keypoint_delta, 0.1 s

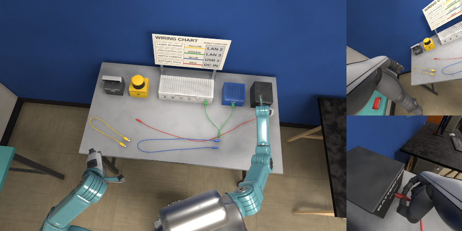R 555 1404 649, -19 86 48, 96 26 -8, 0, tips 17 36 106, 21 57 108, 7 45 63. L -264 945 196, 0 100 0, 41 0 -91, 96, tips 15 12 123, 21 -106 124, 4 -106 125. Base. Camera 1434, 1 92 40, 100 -1 0

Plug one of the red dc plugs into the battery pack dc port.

R499499502503501501495498502t502511495i500487492m500499501 L500500501 B500500500
